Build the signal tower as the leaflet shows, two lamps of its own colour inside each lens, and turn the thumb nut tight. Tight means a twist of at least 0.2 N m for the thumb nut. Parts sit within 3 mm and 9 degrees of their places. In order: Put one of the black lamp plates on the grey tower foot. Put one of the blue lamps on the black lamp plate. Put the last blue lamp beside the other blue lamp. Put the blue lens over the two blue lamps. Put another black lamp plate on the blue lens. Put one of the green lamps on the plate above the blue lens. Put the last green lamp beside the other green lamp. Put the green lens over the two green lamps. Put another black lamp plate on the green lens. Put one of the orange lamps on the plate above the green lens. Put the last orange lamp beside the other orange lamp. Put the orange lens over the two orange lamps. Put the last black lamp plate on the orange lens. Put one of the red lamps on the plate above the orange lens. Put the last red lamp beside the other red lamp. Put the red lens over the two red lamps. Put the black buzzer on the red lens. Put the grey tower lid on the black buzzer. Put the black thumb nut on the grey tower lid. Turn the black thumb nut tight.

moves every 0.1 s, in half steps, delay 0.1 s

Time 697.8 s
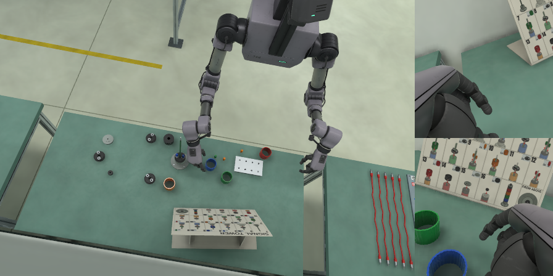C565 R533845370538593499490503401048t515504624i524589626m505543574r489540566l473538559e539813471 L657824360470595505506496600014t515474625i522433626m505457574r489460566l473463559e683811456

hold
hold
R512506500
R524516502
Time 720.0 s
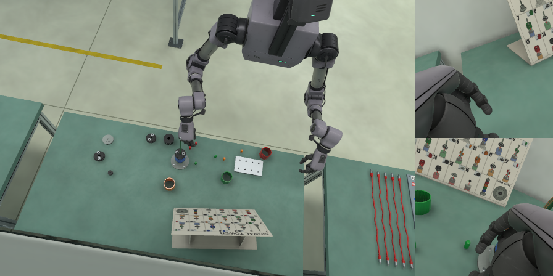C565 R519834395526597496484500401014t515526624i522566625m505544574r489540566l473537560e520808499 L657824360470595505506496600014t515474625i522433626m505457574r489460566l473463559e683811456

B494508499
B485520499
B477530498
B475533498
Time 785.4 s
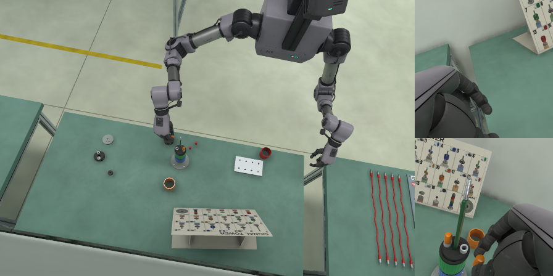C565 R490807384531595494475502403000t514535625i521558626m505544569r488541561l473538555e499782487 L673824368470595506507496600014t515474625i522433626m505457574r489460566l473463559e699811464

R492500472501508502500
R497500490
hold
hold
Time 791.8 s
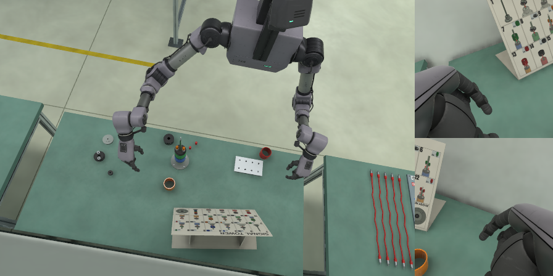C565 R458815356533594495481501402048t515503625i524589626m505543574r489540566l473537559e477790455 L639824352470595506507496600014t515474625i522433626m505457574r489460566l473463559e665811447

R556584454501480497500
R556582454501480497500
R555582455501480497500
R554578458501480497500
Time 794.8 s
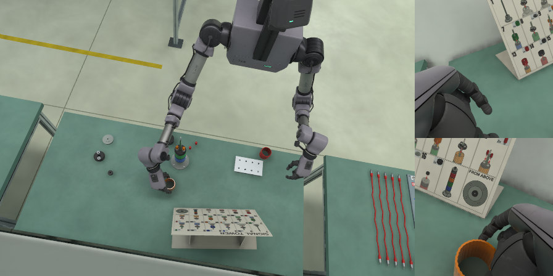C565 R488855342537593505507503400040t515508625i524584626m505543574r489540566l473537559e502797435 L639824352470595506507496600014t515474625i522433626m505457574r489460566l473463559e665811447

Rt500502500i500496500
Rt500502500i500496500
Rt500502500i500495500
Rt500503500i500500499
Rt500504500i499495499m500500499
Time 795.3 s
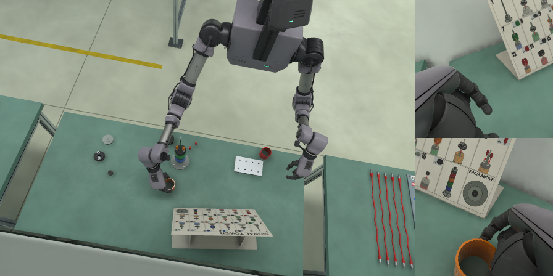C565 R488855342537593505507503400036t515510625i523579626m505543574r489540566l473537559e502797435 L639824352470595506507496600014t515474625i522433626m505457574r489460566l473463559e665811447

Rt500511499i499488498m500500497r500500497l500500498
Rt501516498i499482497
Rm500500497r500500497l500500497
R500490500t502518498i498482497m500500497r500500497
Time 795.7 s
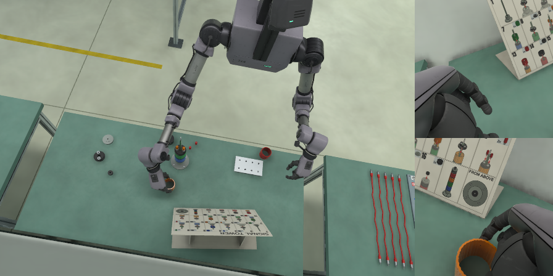C565 R488855342537593505507503400034t514512624i523578625m505543571r489540563l473537557e502797435 L639824352470595506507496600014t515474625i522433626m505457574r489460566l473463559e665811447

R500474500m500500497l500500498
R499448505t503518498m500500497r500500497l500500498
R499422514
R501404525m500500497r500501497l500501498
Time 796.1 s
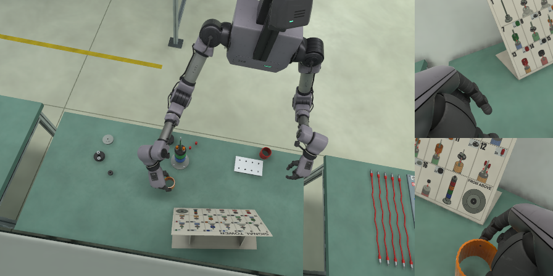C565 R488844344537593505506502400034t514512624i523577626m505544567r489540559l473537555e500799439 L639824352470595506507496600014t515474625i522433626m505457574r489460566l473463559e665811447

R500400535
R502400541m500500497r500501498l500501498
R501400544
R501402544m500501498r500501499l500501498
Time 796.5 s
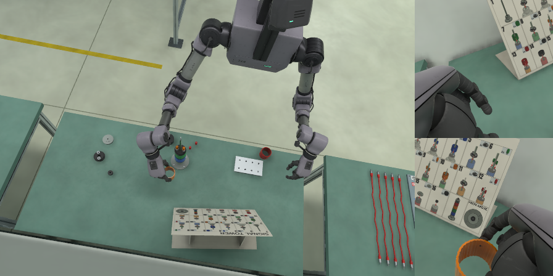C565 R488823352537593504506502400034t514512624i523577626m505544564r488541557l473539552e493799448 L639824352470595506507496600014t515474625i522433626m505457574r489460566l473463559e665811447

R500400542
R499398545
R499400545
R499400545
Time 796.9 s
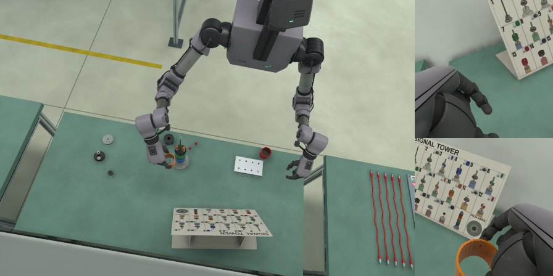C565 R488802361537593504506502400034t514512624i523577626m505545563r488542556l472539551e481794455 L639824352470595506507496600014t515474625i522433626m505457574r489460566l473463559e665811447

R501398544
R500402542
R500402542
R501414537
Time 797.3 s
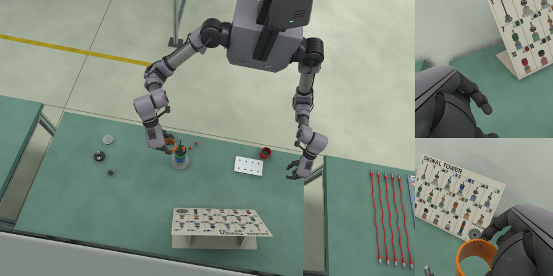C565 R489781371537593505506502400034t514512624i523577626m505545563r488542556l472539551e466781461 L639824352470595506507496600014t515474625i522433626m505457574r489460566l473463559e665811447

R499438526t504519498r500501499l500501500
R500462516
hold
hold
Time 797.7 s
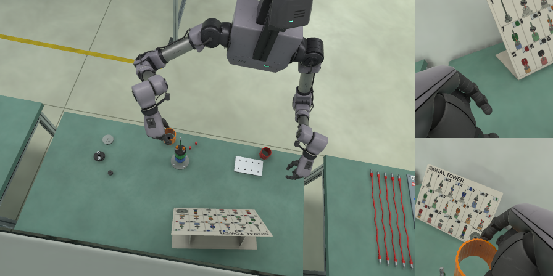C565 R489772374537593505507503400034t515512625i523577626m505545563r488543556l472540551e459772465 L639824352470595506507496600014t515474625i522433626m505457574r489460566l473463559e665811447

R499500498
hold
R508500502
R525500506
R544508511503500501500
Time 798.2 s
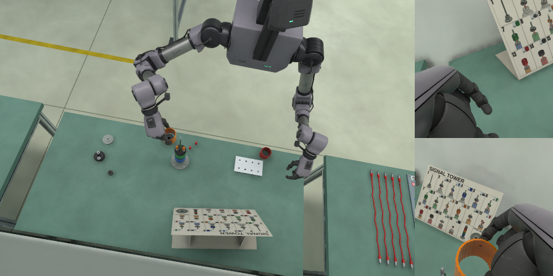C565 R490772375537593505507503400034t515512625i523577626m505545563r488543556l472540551e460773464 L638824352470595506507496600014t515474625i522433626m505457574r489460566l473463559e665811447

R560518515504500502500
R554540512
R529568506
R508592502
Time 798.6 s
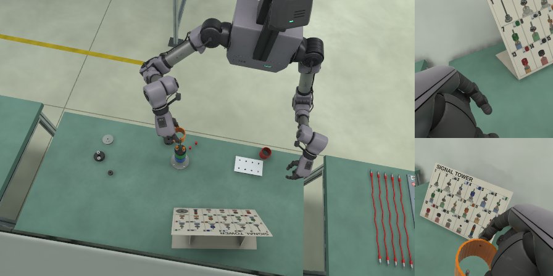C565 R501778377536593506506504400034t515512625i523577626m505545563r488543556l472540551e469785463 L639824352470595506507496600014t515474625i522433626m505457574r489460566l473463559e665811447

R501604502
R501602502
R502590499
R500576500501500502500
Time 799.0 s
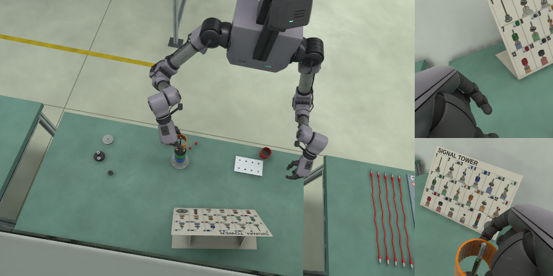C565 R501797377537593507507504400034t515512625i523577626m505545563r488543556l472540551e476793469 L639824352470595506507496600014t515474625i522433626m505457574r489460566l473463559e665811447

R500562500
R500548500
R500536500
R500520500
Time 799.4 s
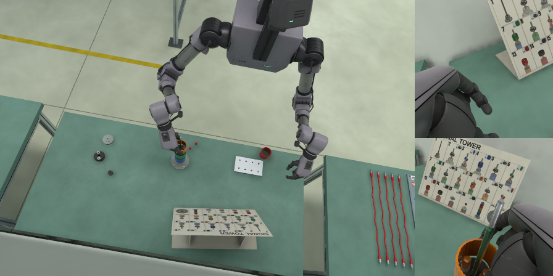C565 R501812377536593507507505400034t515512625i523577626m505545563r488543556l472540551e485801473 L639824352470595506507496600014t515474625i522433626m505457574r489460566l473463559e665811447

hold
R498502501
hold
R500502500
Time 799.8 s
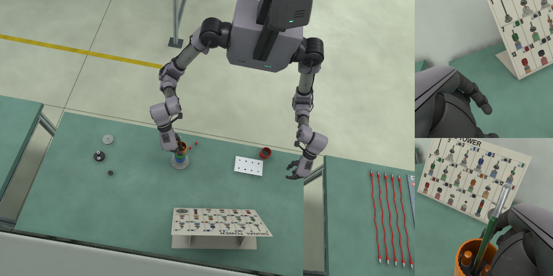C565 R501814377536593507507505400034t515512625i523577626m505545563r488543556l472540551e485801473 L639824352470595506507496600014t515474625i522433626m505457574r489460566l473463559e665811447

Rt501509499i499491499
R500500500t499500500i500500501
Rt500499500i500501500
hold
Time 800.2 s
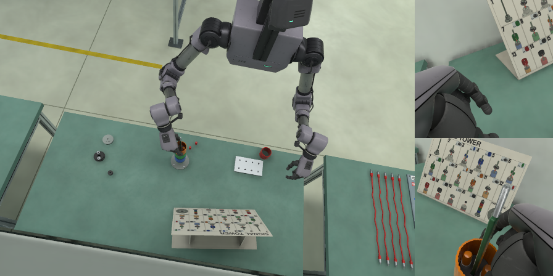C565 R501814377536593507507505400036t515510624i523579626m505545563r488543556l472540551e485801473 L639824352470595506507496600014t515474625i522433626m505457574r489460566l473463559e665811447

Rt501500500i500500499
R500498500t500499500i500501500
R496490500t500495500i500505500m500500501
R489476497t500491500i501510500m500499505r500498505l500499504
